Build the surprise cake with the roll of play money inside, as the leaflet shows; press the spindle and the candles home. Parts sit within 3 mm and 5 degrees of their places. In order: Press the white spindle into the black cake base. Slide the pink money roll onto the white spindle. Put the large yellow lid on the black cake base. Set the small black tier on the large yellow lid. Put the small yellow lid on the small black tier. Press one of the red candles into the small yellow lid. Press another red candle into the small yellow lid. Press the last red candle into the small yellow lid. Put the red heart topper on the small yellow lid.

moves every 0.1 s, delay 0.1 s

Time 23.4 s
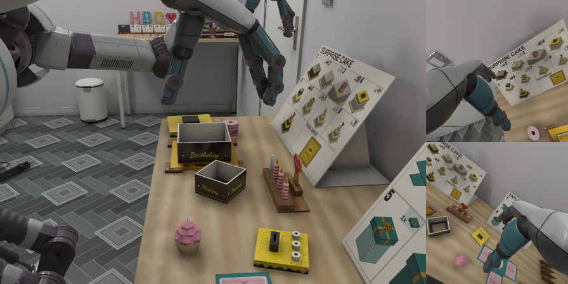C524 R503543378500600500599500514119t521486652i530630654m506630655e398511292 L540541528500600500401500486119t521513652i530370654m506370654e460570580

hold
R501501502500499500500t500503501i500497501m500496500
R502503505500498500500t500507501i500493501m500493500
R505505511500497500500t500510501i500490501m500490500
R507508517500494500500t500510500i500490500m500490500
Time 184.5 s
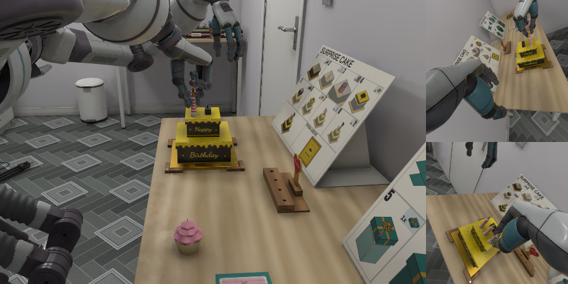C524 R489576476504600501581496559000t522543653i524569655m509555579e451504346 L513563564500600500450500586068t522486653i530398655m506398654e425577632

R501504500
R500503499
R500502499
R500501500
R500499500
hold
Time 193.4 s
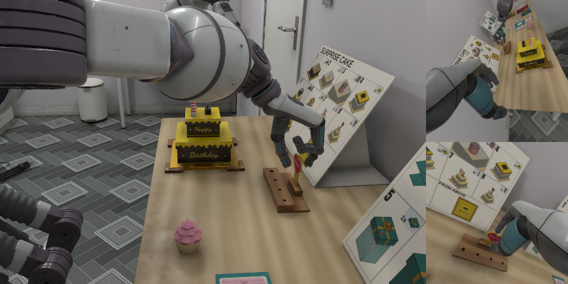C524 R549598434507600500600493496014t521533653i523583655m509554593e454517343 L513563564500600500450500586068t522486653i530398655m506398654e425576632

hold
Rt500503500i501496500
Rt500505500i501495500
Ri501494500
Rt499504500i500495500
Rt499504500i500495500
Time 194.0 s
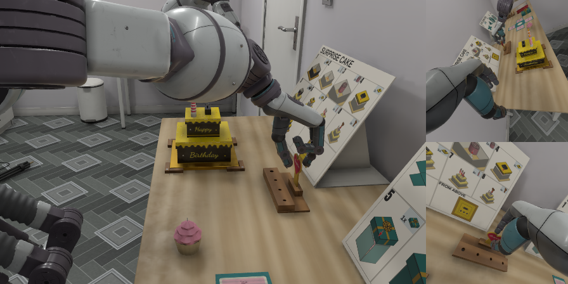C524 R549598434507600500600493496008t522537653i524578655m509554593e454517343 L513563564500600500450500586068t522486653i530398655m506398654e425576632

Rt500504500i500495500
Rt501504500i501494500
Rt501504500i501494500
Rt500504500i501494500
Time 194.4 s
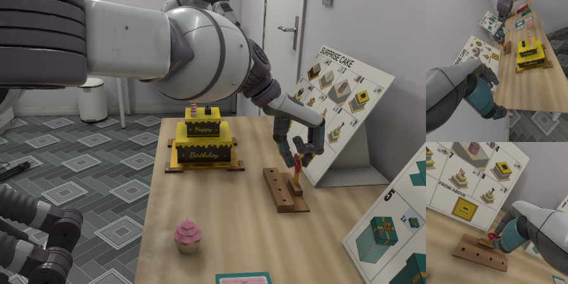C524 R549598434507600500600493496000t521542653i524571655m509554593e454517343 L513564564500600500450500586068t522486653i530398655m506398654e425576632

Rt500504500
Rt499504500
Rt500501500i500496499
Rt500506498i501491497m500500498
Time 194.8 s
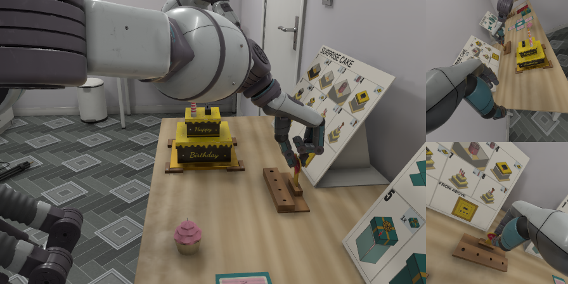C524 R549598434507600500600493496000t521546653i525567656m509554593e454517343 L513563564500600500450500586068t522486653i530398655m506398654e425576632

Rt501511496i502486495m500499496
Rt502514495i503486495
Rt502514495i503486495m500500496
Ri502486495m500500496
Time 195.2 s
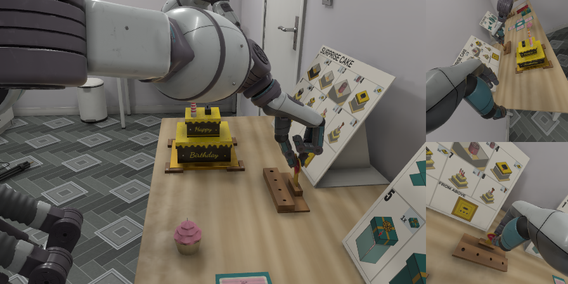C524 R549598434507600500600493496000t522547653i525564655m509553589e454517343 L513564564500600500450500586068t522486653i530398655m506398654e425576632

Rt501513496m500500496
Rm500500496
R500499500
R500498500m500500496
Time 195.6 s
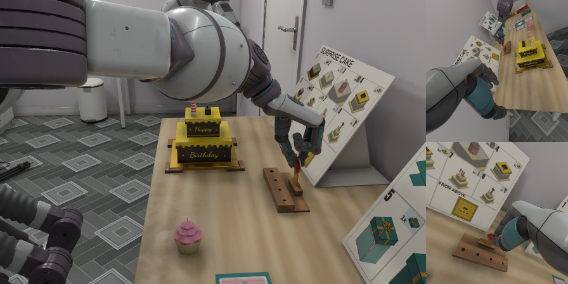C524 R549598434507600500600493496000t521547653i525564655m509554584e454517343 L513563564500600500450500586068t522486653i530398655m506398654e425576632

R500497500
R500495500
R500494500m500501498
R500492500
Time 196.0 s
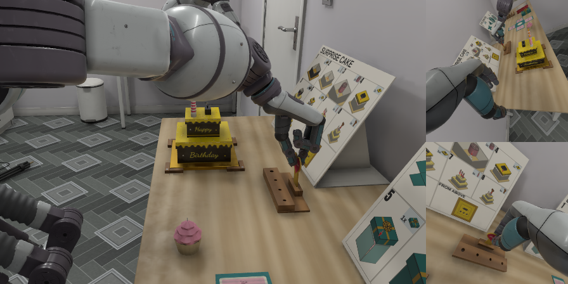C524 R549597434507600500600493496000t521547653i525564655m509554581e453517343 L513564564500600500450500586068t522486653i530398655m506398654e425576632

R499491500
R500490500m500501499e499501499
R500490500e499501499
R500492499e498498499
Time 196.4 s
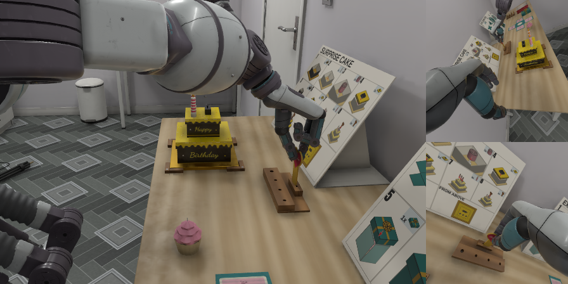C524 R549593434507600500600493496000t521547653i525564655m509555579e453516343 L513563564500600500450500586068t522486653i530398655m506398654e425576632

R500489500e498495500
R500484500
R499477501
R498474501
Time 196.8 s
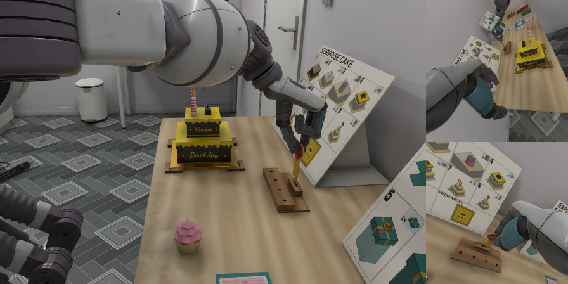C524 R549588434507600500600493496000t521547653i525564655m509555578e452514342 L513564564500600500450500586068t522486653i530398655m506398654e425576632

R495474504
R490478510500501501500
R485482514
R483485517
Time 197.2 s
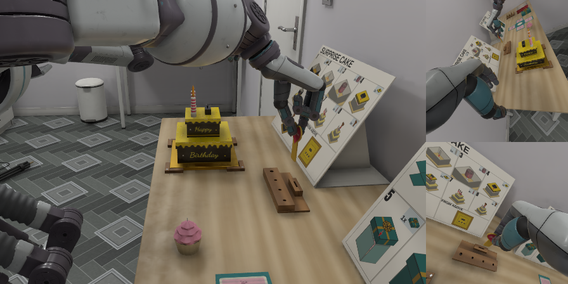C524 R547578436506600500600494495000t521547653i525564655m509555578e450510343 L513563564500600500450500587068t522486653i530398655m506398654e425576632

R482486518e502493505
R481486518
R481486517
R481485517500501500500
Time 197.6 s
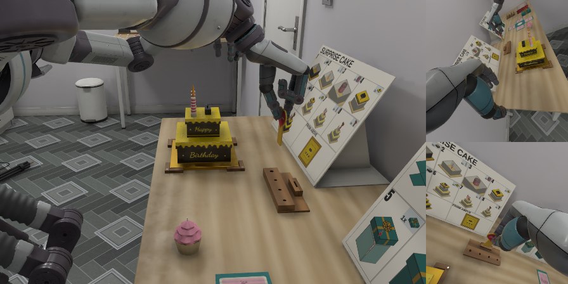C524 R539572443506600500600494495000t521547653i525564655m509555578e451506345 L513564564500600500450500586068t522486653i530398655m506398654e425577632

R480485517t503514495
R481485517
R481485517
R481485518
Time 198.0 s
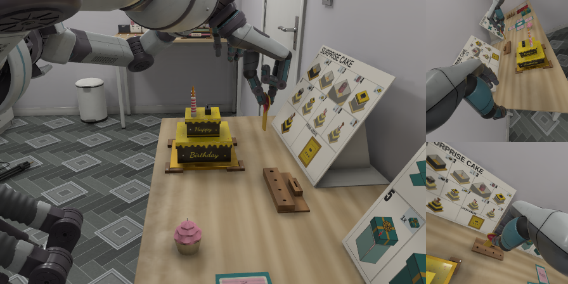C524 R531566450506600500600494494000t521547653i525564655m509555578e451501347 L513563564500600500450500587068t522486653i530398655m506398654e425577632

R480487518e504490510
R480490519e505490511
R480493520e505489512
R479495521500501500500e506488514
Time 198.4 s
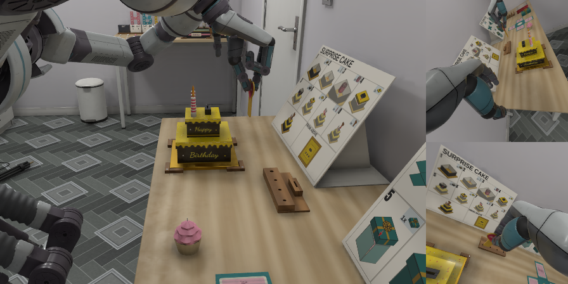C524 R523560458506600500600494494000t521547653i525564655m509555578e452496351 L513563564500600500450500586068t522486653i530398655m506398654e425576632

R479497521e507488515
R479497521e506488515
R479497521e506488516
R479497520e506488516
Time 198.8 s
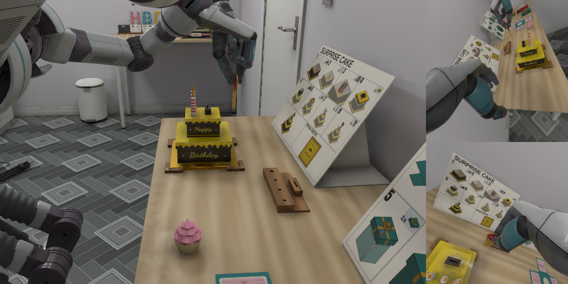C524 R514558467507600500599493493000t521547653i525564655m509555578e454491357 L513563564500600500450500586068t522486653i530398655m506398654e425576632

R480497521e506487517
R479497521e506487518
R479498521e507489519
R481499521
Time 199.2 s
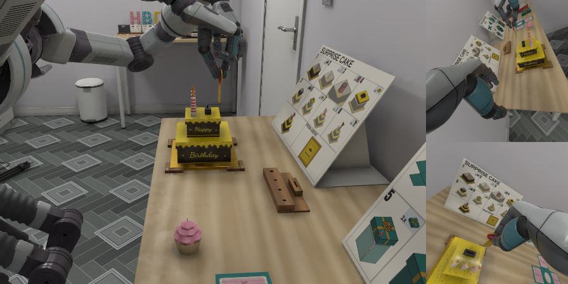C524 R505557476507600500600493493000t521547653i525564655m509555578e457486364 L513564564500600500450500587068t522486653i530398655m506398654e425577632

R485505518
R490510514
R495512508
R499510503
